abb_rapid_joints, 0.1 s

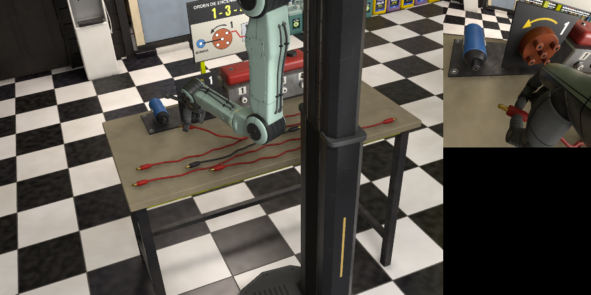R joints 62 -3 101 -20 -69 66, 274 -444 77, 29 -6 -96, -48 -87 -9, 3, tips 22 40 128, 25 70 131, 8 54 75, -14 52 67. Torso joints 845. Base. Camera 458 1224 1074, -15 -82 -55, -97 24 -9
MoveAbsJ [61.6,-3.2,101.4,-20.0,-69.2,65.5], vmax, fine, tool0;
g_MoveTo 2.7;
Set_thumb [22.2,39.9,128.2];
Set_index [25.0,69.5,130.9];
Set_middle [8.1,53.9,75.3];
Set_ring [-14.2,52.2,66.9];
Set_torso [844.6];
Set_base [0.0,0.0,0.0];

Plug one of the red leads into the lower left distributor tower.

MoveAbsJ [61.3,-1.3,100.7,-23.3,-75.0,72.9], vmax, fine, tool0;
g_MoveTo 0.0;
Set_thumb [23.3,47.9,124.9];
Set_index [26.3,61.2,126.5];
Set_middle [8.1,53.9,75.2];
Set_ring [-14.3,52.3,67.0];
